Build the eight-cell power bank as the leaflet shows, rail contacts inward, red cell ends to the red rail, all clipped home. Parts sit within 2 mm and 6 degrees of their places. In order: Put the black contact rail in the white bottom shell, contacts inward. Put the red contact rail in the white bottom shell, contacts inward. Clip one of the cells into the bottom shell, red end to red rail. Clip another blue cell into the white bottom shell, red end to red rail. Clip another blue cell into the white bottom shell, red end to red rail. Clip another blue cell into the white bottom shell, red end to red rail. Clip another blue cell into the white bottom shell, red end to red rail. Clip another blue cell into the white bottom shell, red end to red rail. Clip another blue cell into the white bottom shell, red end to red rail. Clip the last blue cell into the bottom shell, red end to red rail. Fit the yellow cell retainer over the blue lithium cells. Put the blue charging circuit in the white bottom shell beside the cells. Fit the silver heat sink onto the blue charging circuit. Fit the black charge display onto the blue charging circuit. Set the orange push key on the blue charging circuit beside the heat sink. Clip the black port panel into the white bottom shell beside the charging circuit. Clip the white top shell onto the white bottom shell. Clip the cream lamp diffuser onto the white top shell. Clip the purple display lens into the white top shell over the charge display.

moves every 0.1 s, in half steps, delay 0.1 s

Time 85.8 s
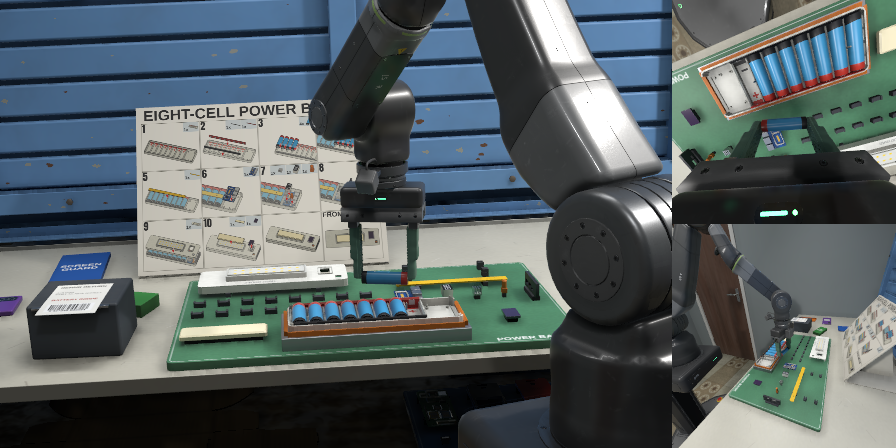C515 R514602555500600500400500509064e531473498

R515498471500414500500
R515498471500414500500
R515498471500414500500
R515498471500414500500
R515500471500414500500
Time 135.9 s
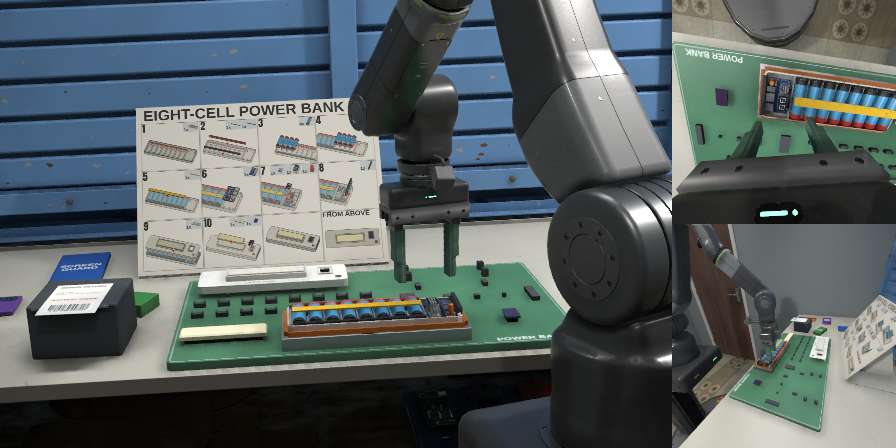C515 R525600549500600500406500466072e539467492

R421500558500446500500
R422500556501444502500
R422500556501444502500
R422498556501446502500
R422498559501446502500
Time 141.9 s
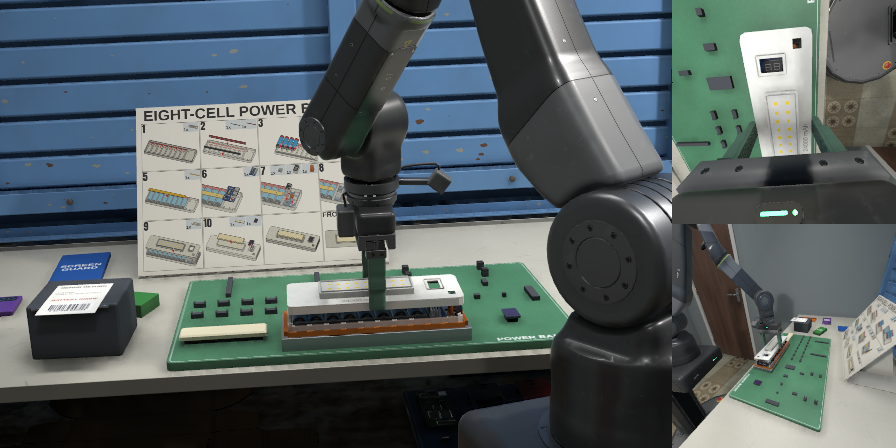C515 R509602537499600508507508401075e530467485

R499512498
R498510501
R501504504
R502504503494500499500
R503506500487500500500
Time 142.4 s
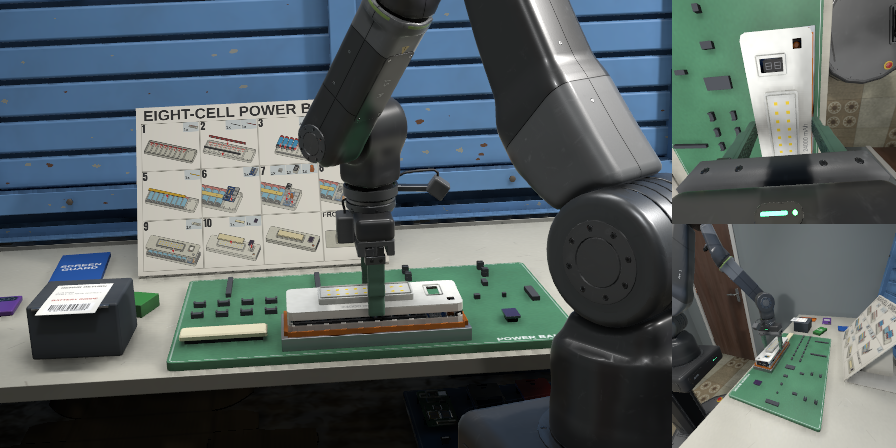C515 R509605538500600506507506400075e528469488

R502504499487500500500
R500504497
R500504497497500500500
R500506497
R502508499
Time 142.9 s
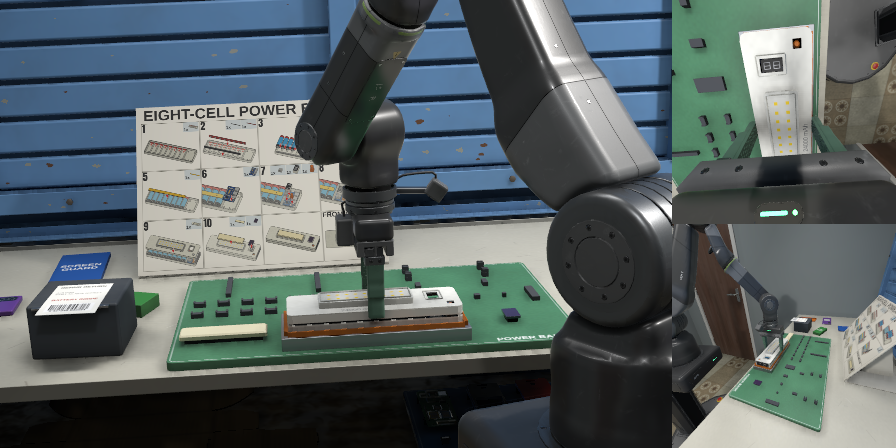C515 R509606538500600500507500400075e527470490

R502512499
R502516499
R502520499
hold
hold
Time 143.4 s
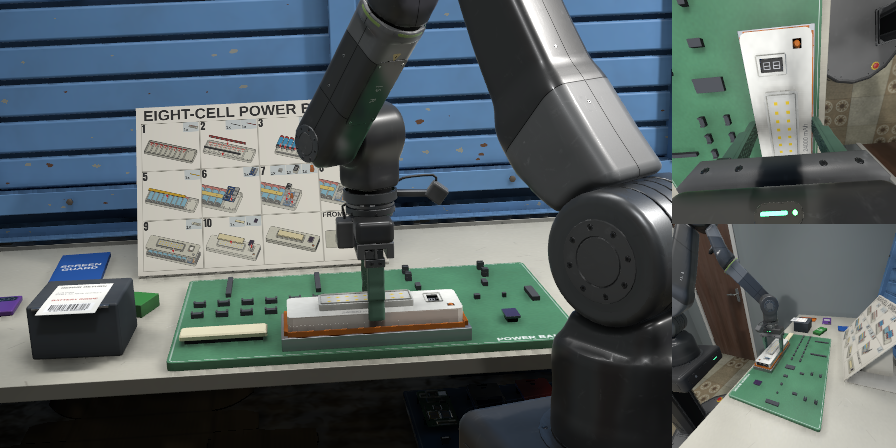C515 R509607538500600500507500400075e527471491

R502508499
R502500499
R502498499
R502498499500500500510
R502498499500500500507
hold
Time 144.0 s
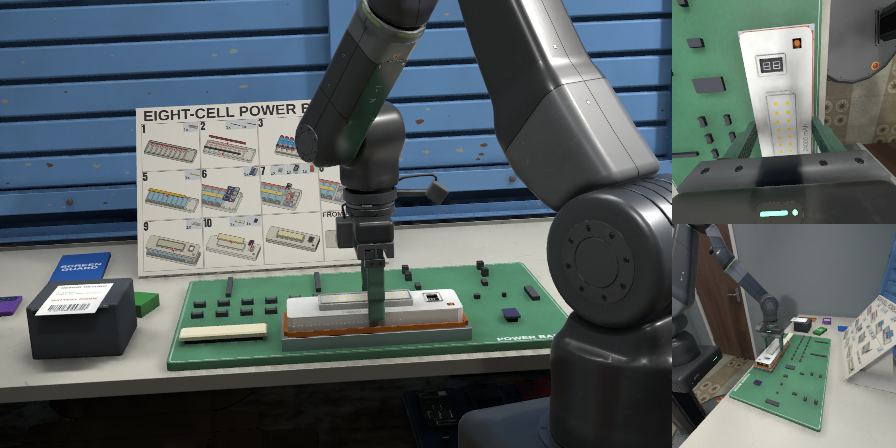C515 R509607538500600500507500400075e527471491

hold
hold
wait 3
R500480497
R500458497500500500460
R496432498500500500460
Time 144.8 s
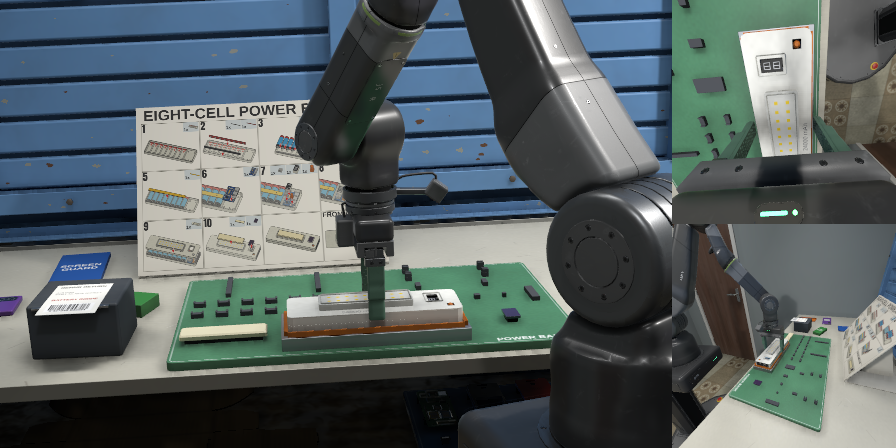C515 R509604538500600500507500400082e529468488

R482420499500500500460
R448440497
R414472495500500500478
R395492497
R392498497
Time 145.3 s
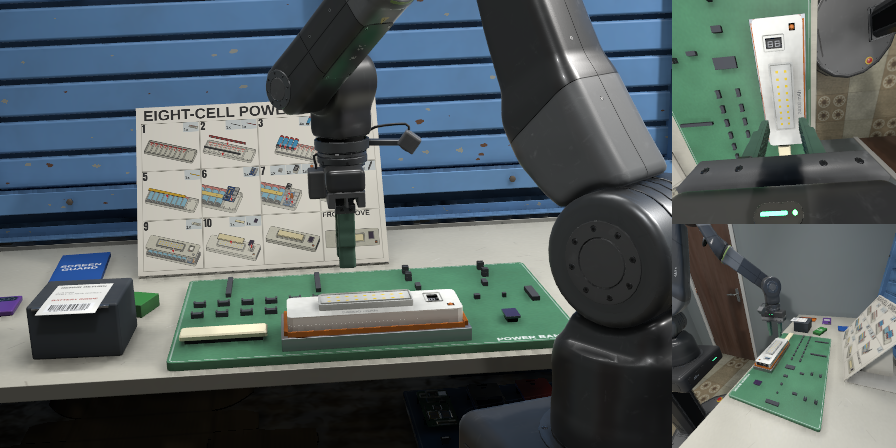C515 R498590538500600500507500400041e529465481

R394500495
R394502495
R398508495
R409522496
R442554496
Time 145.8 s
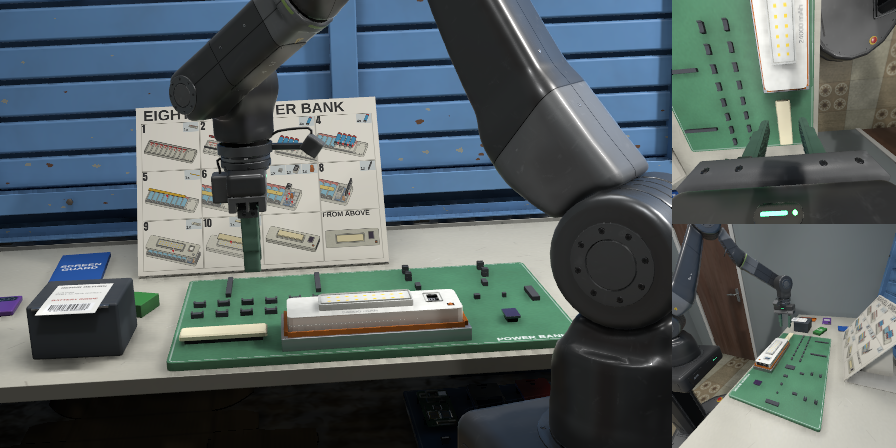C515 R465591537501600500507500400041e510476483

R476580498
R494574499
R502552499
R503524498
R502506499
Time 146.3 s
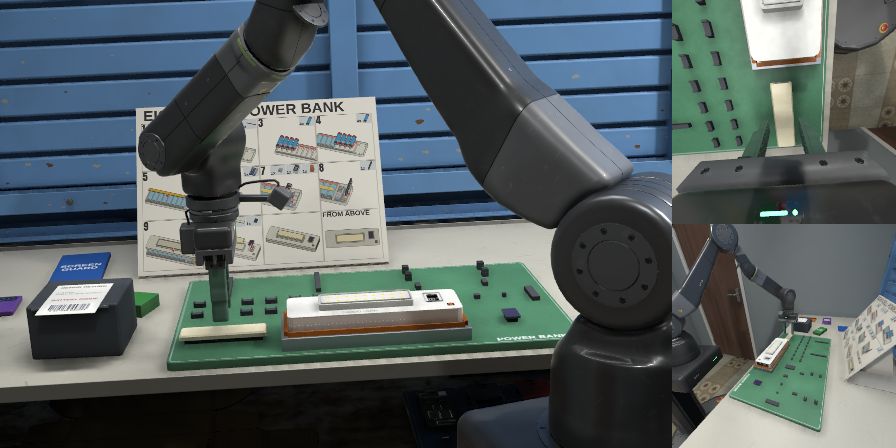C515 R459608537500600500507500400041e502484487

hold
hold
R503506500
R503514500
R503518500
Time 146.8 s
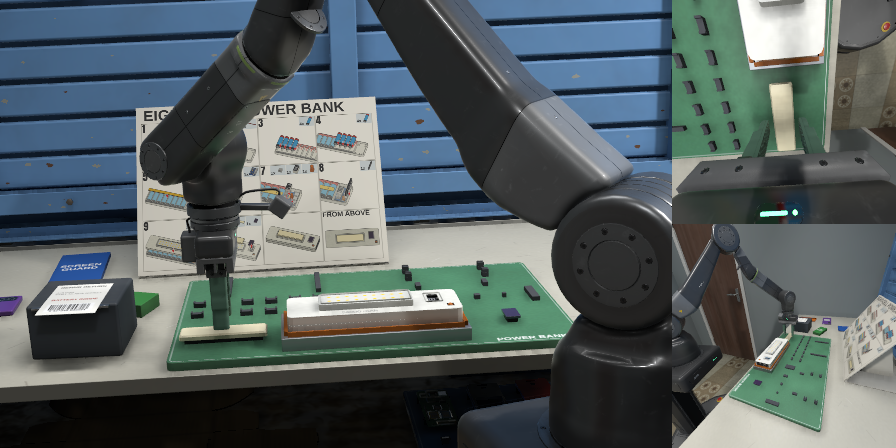C515 R459610537500600500507500400041e501485488

R503518498
R503510498
hold
hold
R502498499500500500477
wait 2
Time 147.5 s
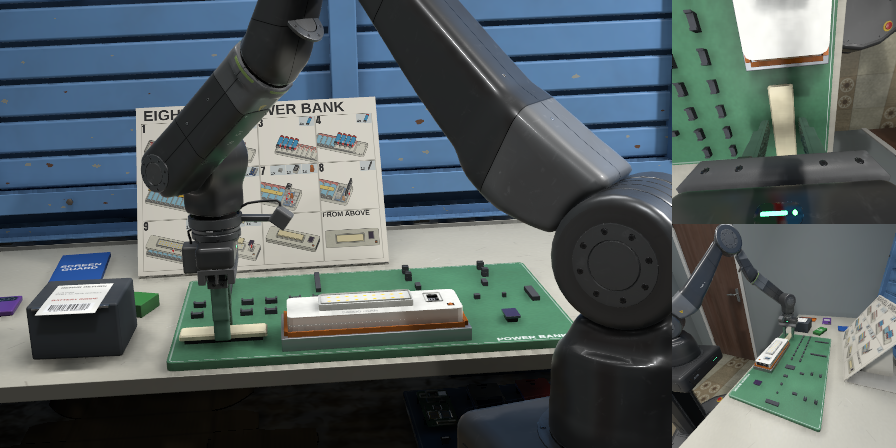C515 R459613537500600500507500400041e500487489

hold
hold
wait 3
R504480499
R510458500
R533442500
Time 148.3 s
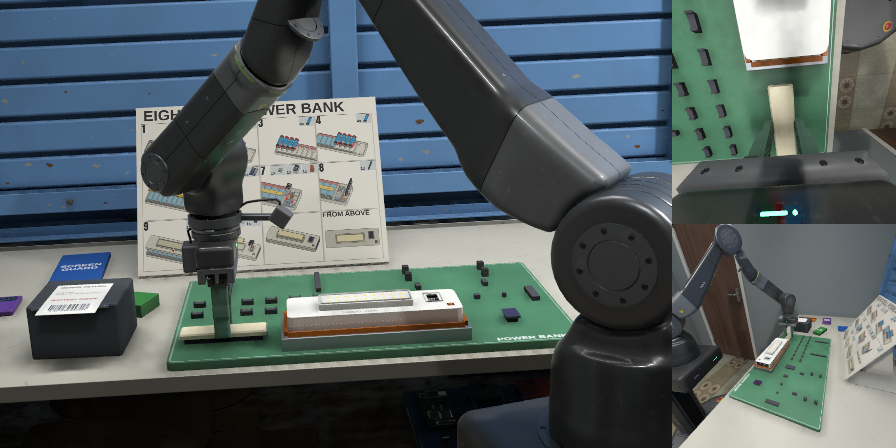C515 R459612537500600500507500400031e501486488

R560440500
R584454502
R602476503
R610492502
R608496503
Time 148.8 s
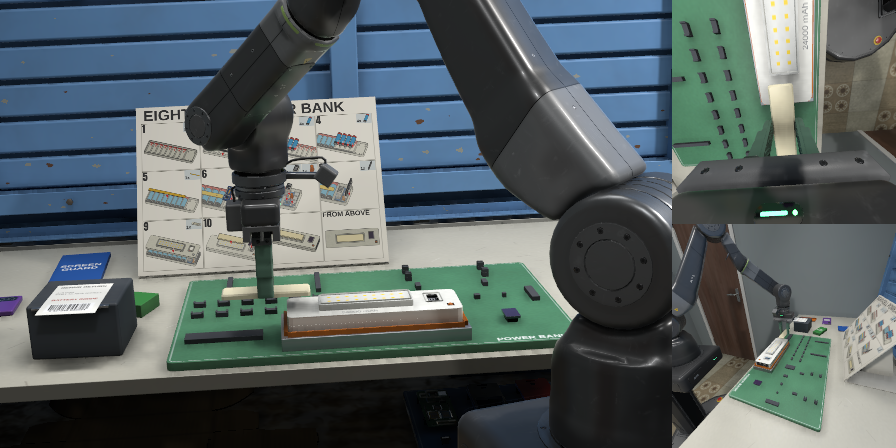C515 R480599537500600500507500400031e518472485

R604498501
R598500501
R577504499
R550504500
R524502499
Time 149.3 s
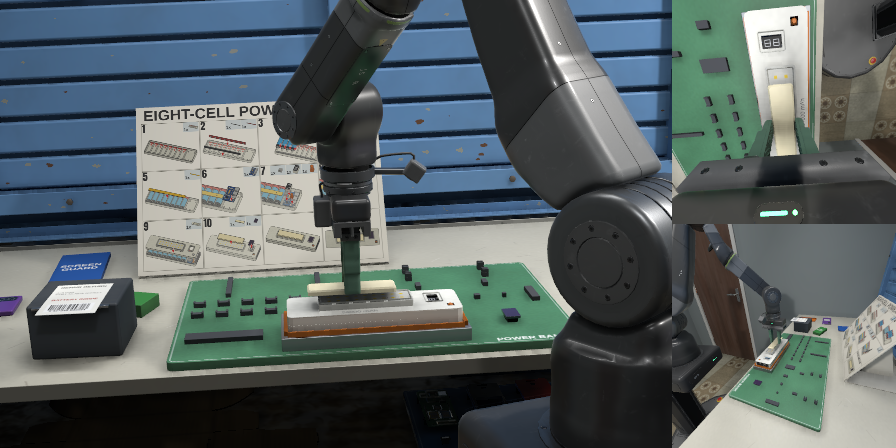C515 R503600538499600500507500400031e528468486

R509500498
hold
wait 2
R502500499
R502502499
R502506499
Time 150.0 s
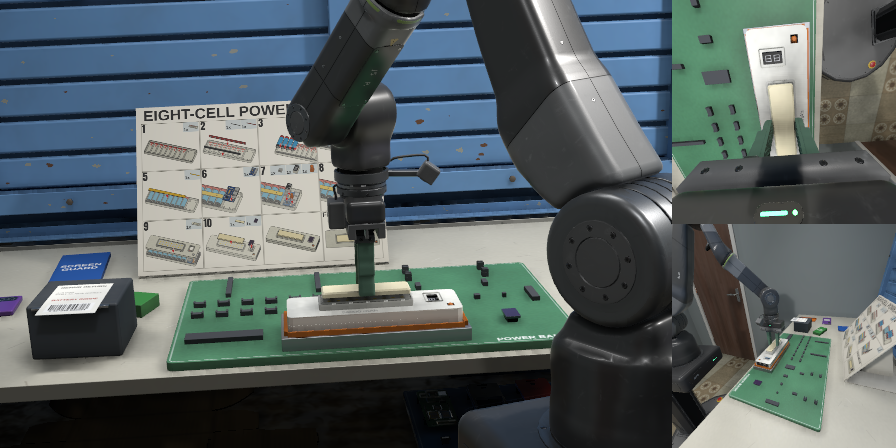C515 R507600538500600500507500400031e529468487

R500510497
R500512497
R502510499
R502514499
R502518499
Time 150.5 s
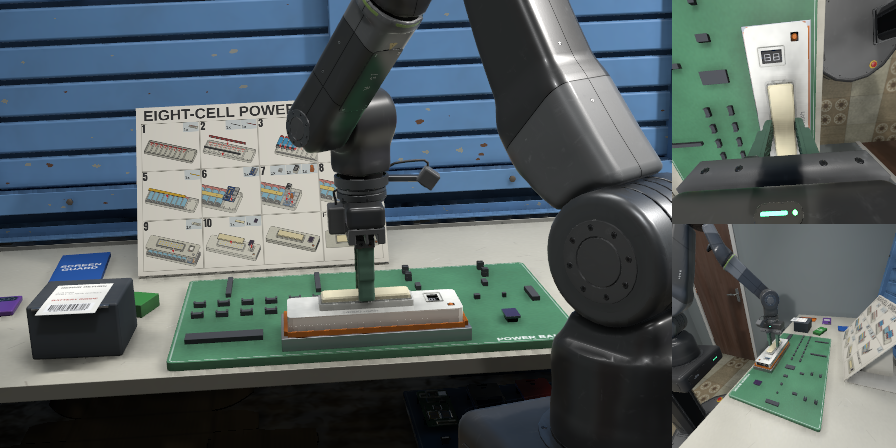C515 R506602538500600500507500400031e528469488

R502518499
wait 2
R502508499
R502500499
R502498499
R502498499500500500510
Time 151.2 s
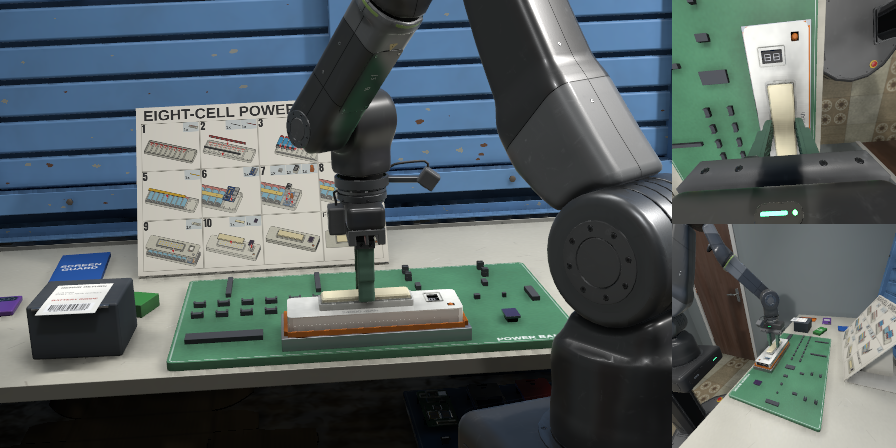C515 R506602538500600500507500400031e528469488

R502498499500500500507
hold
hold
hold
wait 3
R504482499
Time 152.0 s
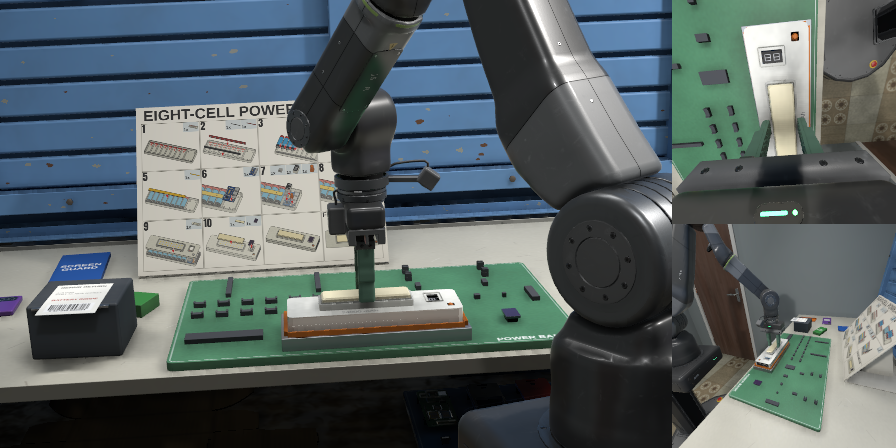C515 R506602538500600500507500400038e528469488

R513468500
R544472505
R574484512
R592494515
R600498517
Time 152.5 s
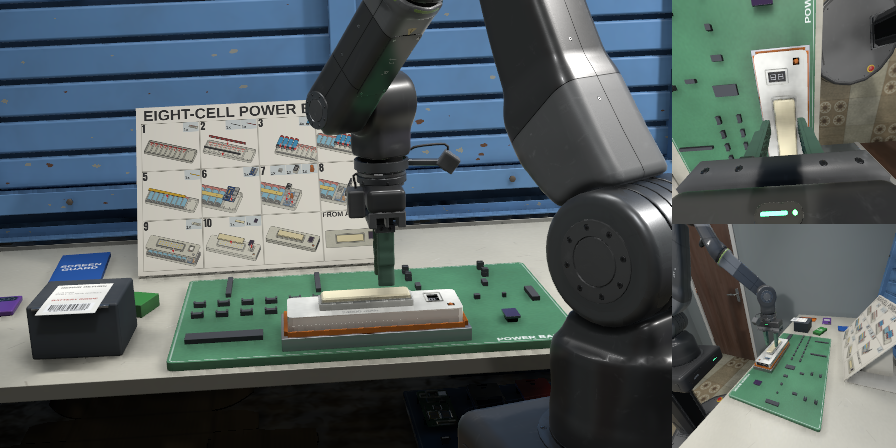C515 R518597540500600500507500400038e537465486

R603498517
R603498517
R602498518
R598504516
R577528512
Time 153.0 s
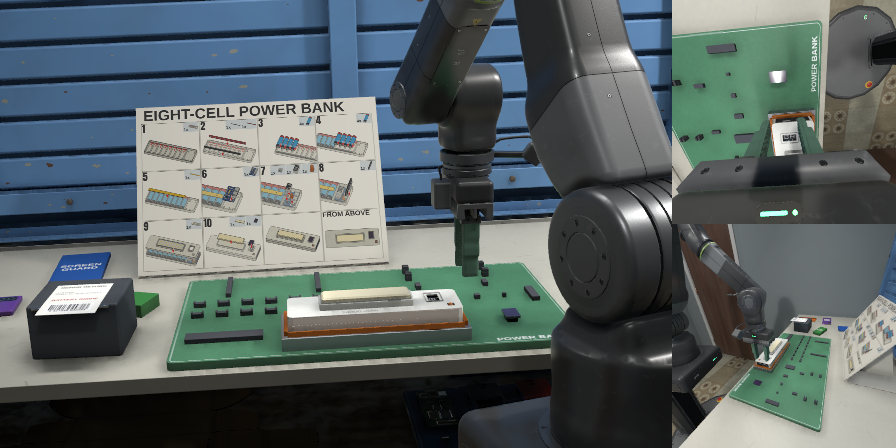C515 R543596544499600500507500400038e548464489

R553552507
R526554505
R508542501
R502522499
hold
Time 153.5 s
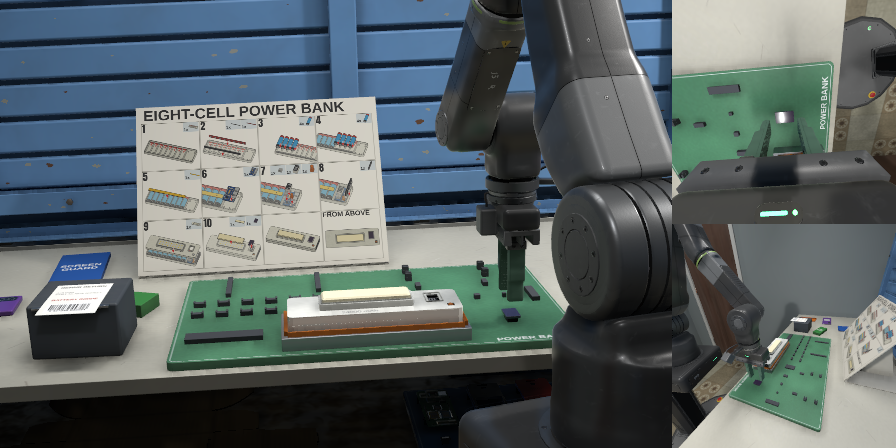C515 R556608546500600500507500400038e551469500

hold
hold
hold
R499500498
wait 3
R500508497
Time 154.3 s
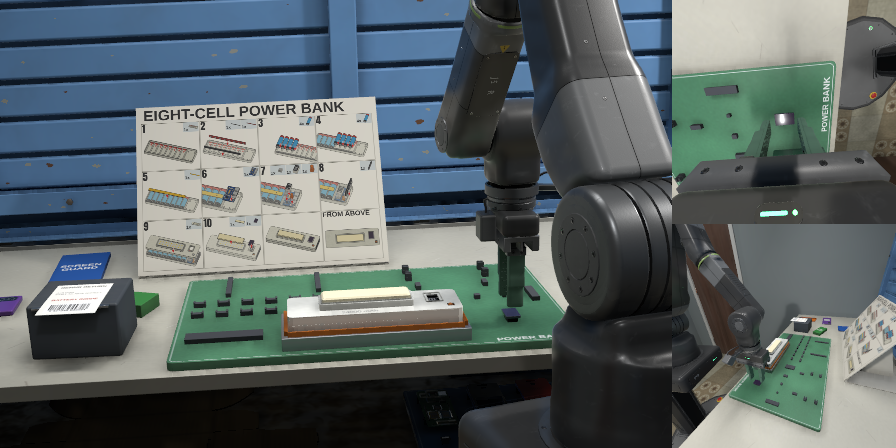C515 R556609547500600500507500400038e551470501

R501518494
R502522496
R500520497
R500512497
hold
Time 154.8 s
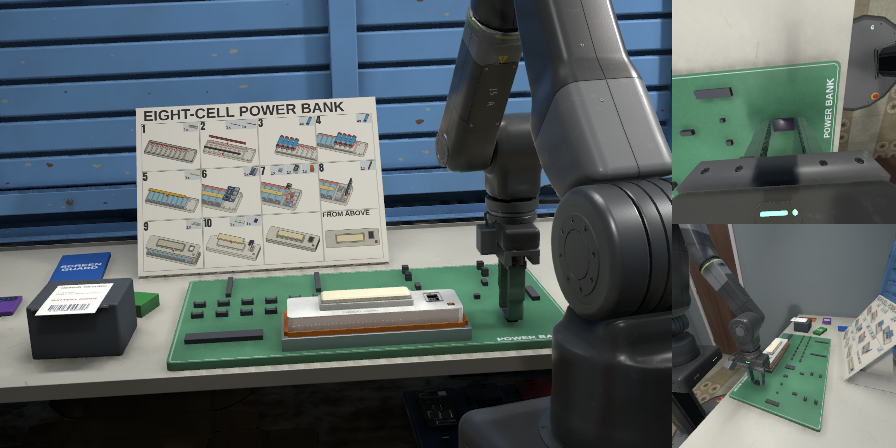C515 R556614546500600500507500400038e550472505

hold
R500498500500500500479
hold
hold
R500498497
hold
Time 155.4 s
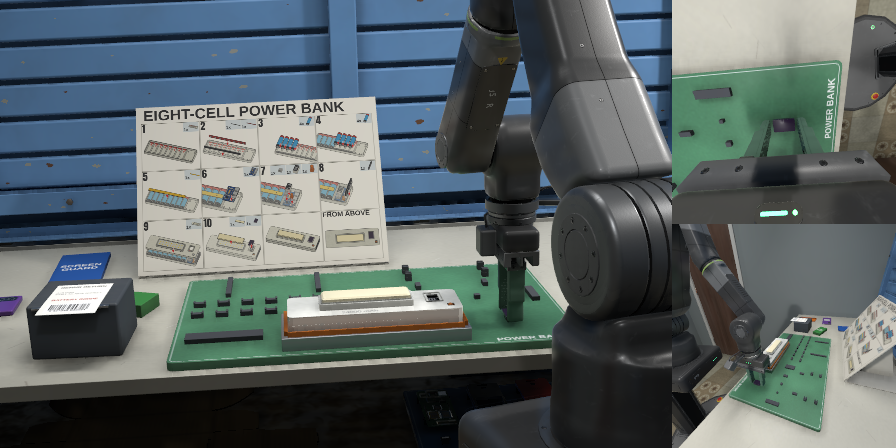C515 R556614546500600500507500400031e550472505

hold
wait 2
R499486498
R495470496
R480454493
R460448490
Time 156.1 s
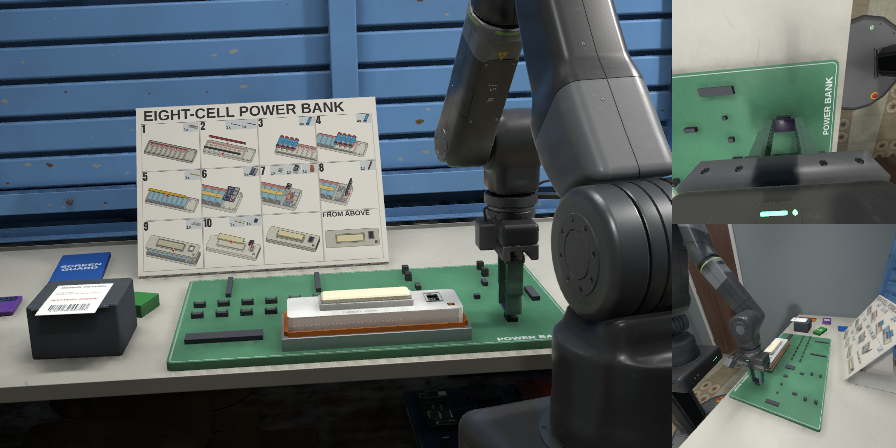C515 R555611546500600500507500400030e550470502

R438462487
R421480485
R417492483
R425498484
R445502487
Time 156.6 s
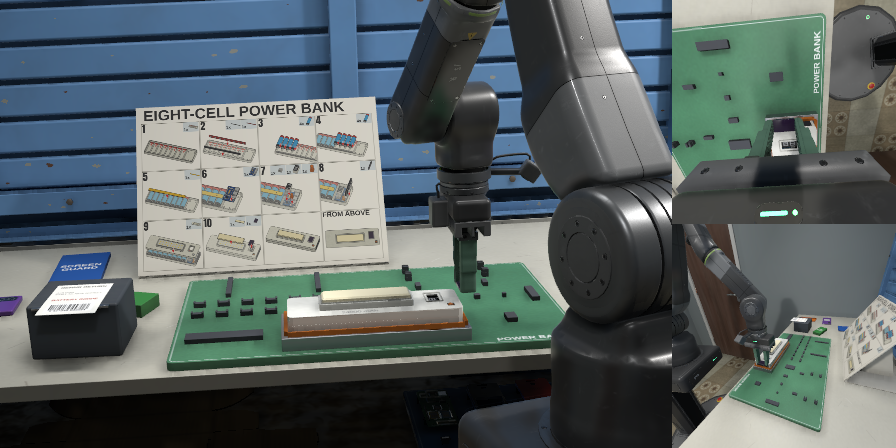C515 R538602543501600500507500400030e543466492

R466504491
R484502495
R496500498
hold
hold
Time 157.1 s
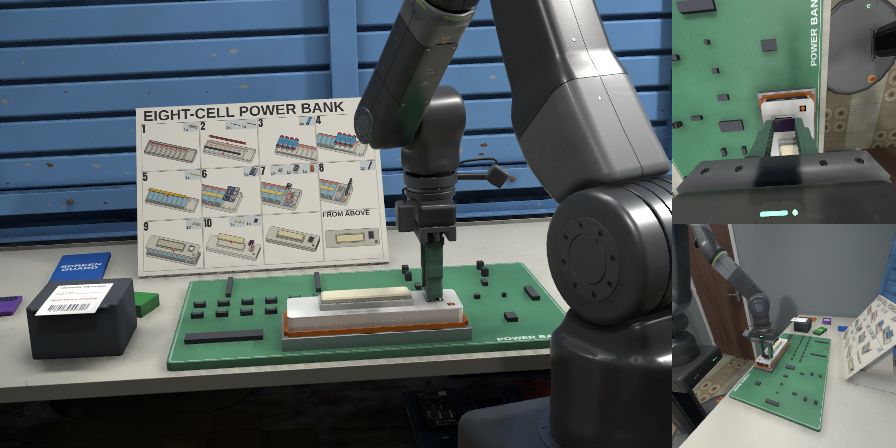C515 R529603541500600500507500400030e538467491

hold
R502502499
R502504499
R502504499
R500504497
hold
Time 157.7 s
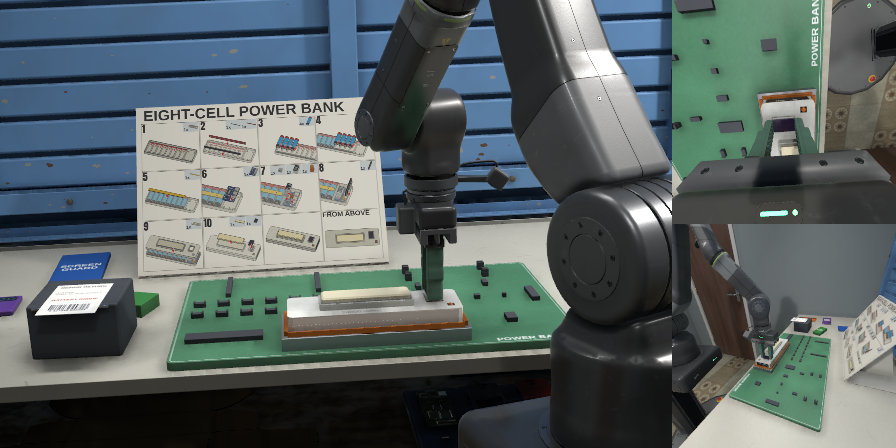C515 R529604541500600500507500400030e538467492

R502500499500500500510
R502500499500500500505
hold
hold
hold
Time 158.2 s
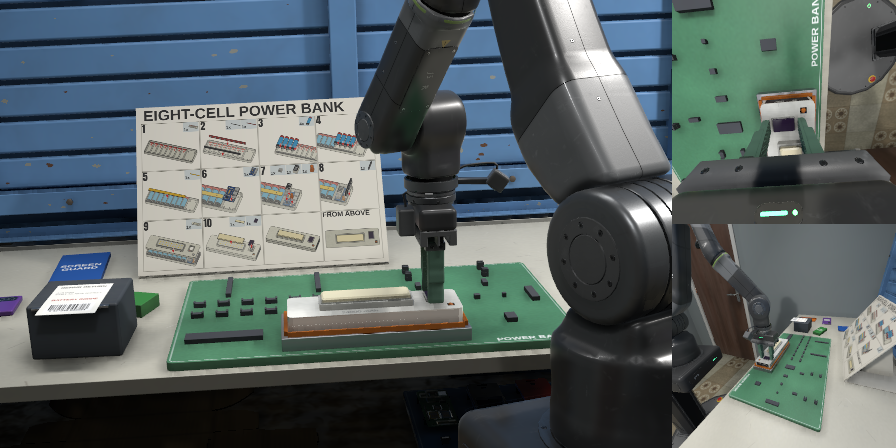C515 R529604541500600500507500400035e538468492

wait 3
R500492497
R500488497
hold
R500496500
R500498500500500500478
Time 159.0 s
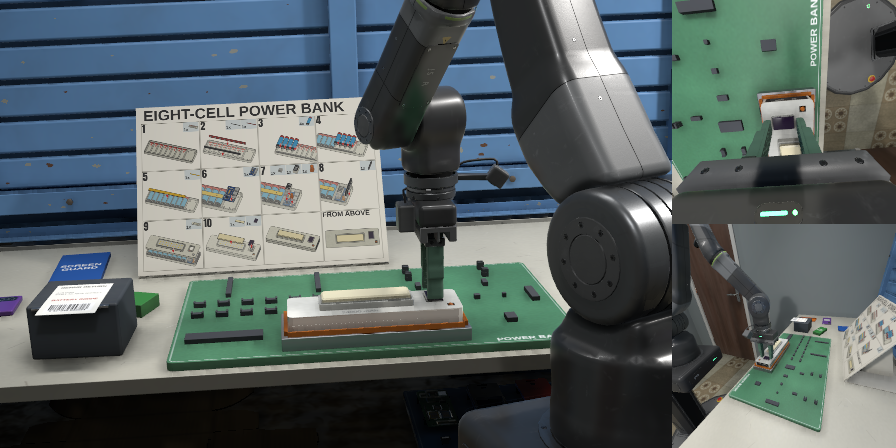C515 R529603541500600500507500400035e538467491

hold
hold
hold
hold
hold
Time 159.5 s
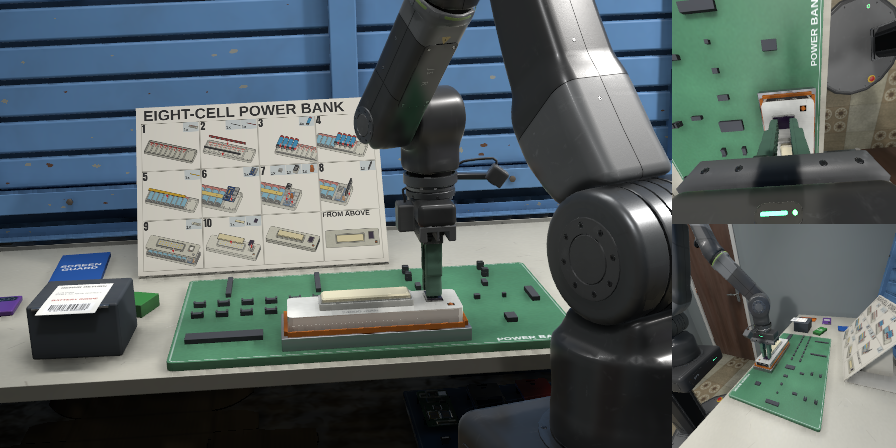C515 R529603541500600500507500400013e538467491

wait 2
R502504499
R502508499
R502510499
R500512497
R500514497
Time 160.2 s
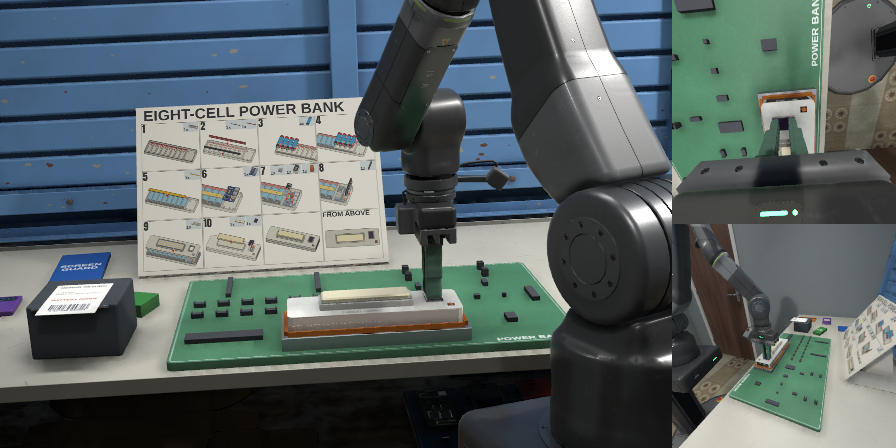C515 R529604541500600500507500400013e538467492

R500518497
hold
hold
R500502497
R503484498
R508454497
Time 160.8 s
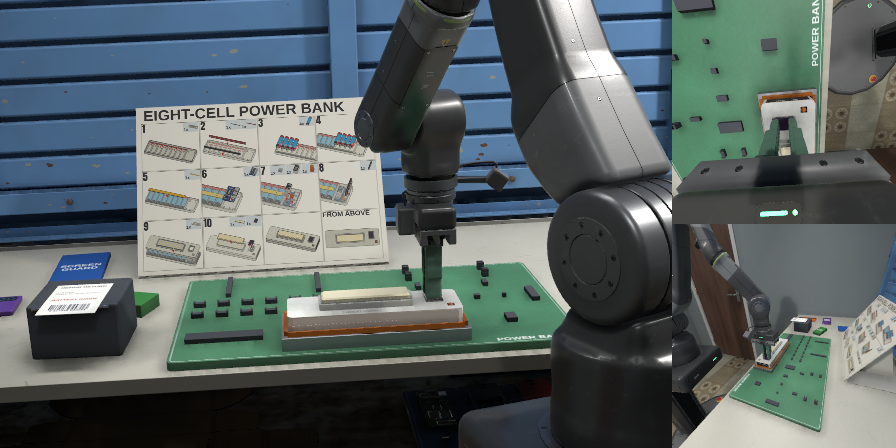C515 R529604541500600500507500400013e538467492

R517428500501500502540
R536424501501500502540
R554430504500500500540
R561440504500500500540
R558450504500500500540
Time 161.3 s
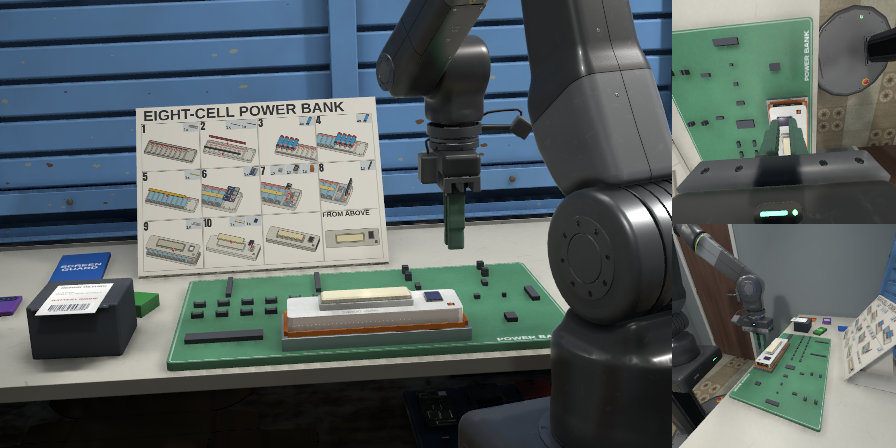C515 R538586542499600500507500400019e548460481

R542464503499500498540
R526478501
R512490499
hold
R502500499
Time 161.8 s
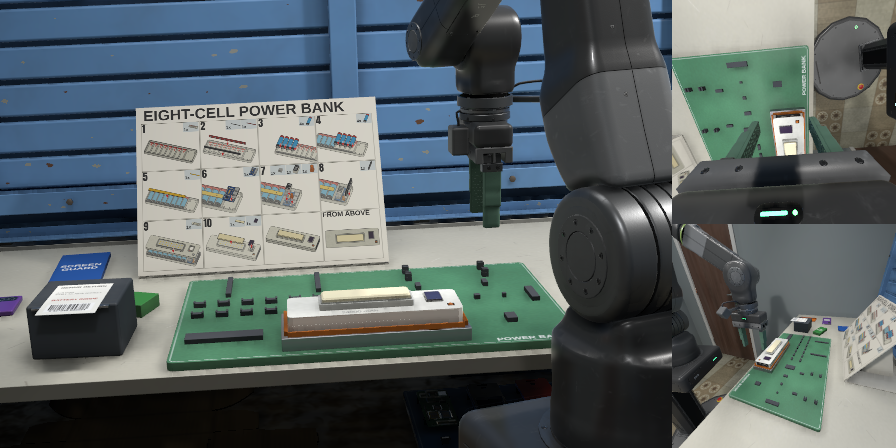C515 R546579542500600500507500400070e554457475

hold
hold
hold
hold
hold
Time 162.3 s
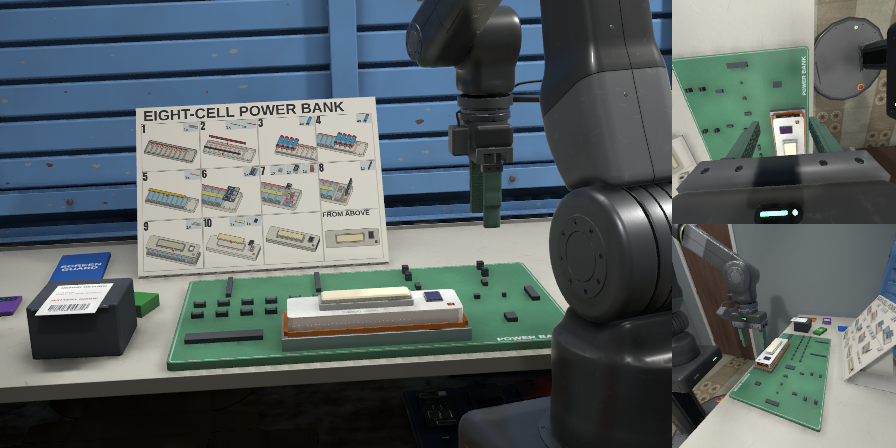C515 R546579542500600500507500400070e554457475

hold
hold
hold
hold
hold
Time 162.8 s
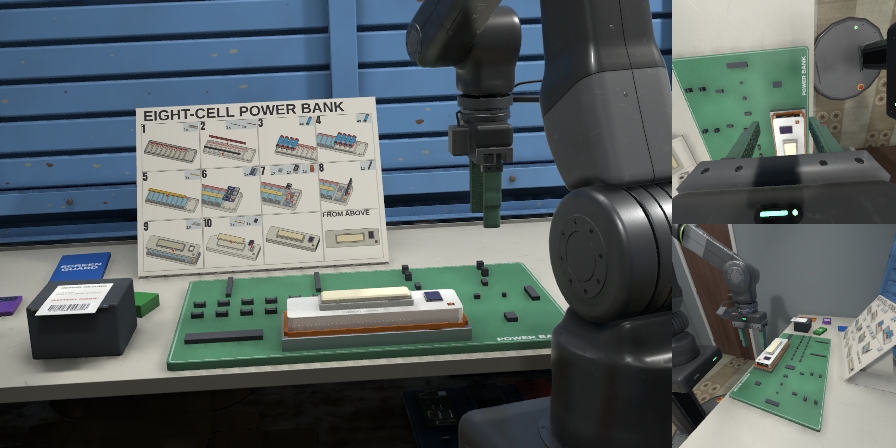C515 R546579542500600500507500400070e554457475

done
